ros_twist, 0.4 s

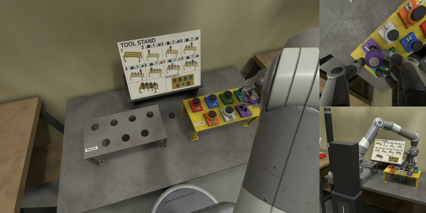R 512 -403 255, 3 3 -100, 71 70 4, 42, tips 0 -31 175, 30 29 178, 0 35 178, -30 20 175. Base. Camera 222 151 839, 52 -14 -84, -27 -96 0

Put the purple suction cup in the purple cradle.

twist: {linear: {x: 0.000, y: -0.001, z: -0.023}, angular: {x: 0.00, y: 0.00, z: 0.00}}
gripper: {position: 0.027}
thumb: {thumb_x: 0.000, thumb_y: 0.000, thumb_z: 0.000}
index: {index_x: 0.000, index_y: 0.000, index_z: 0.000}
middle: {middle_x: 0.000, middle_y: 0.000, middle_z: 0.000}
ring: {ring_x: 0.000, ring_y: 0.000, ring_z: 0.000}
cmd_vel: {linear: {x: 0.000, y: 0.000}, angular: {z: 0.000}}
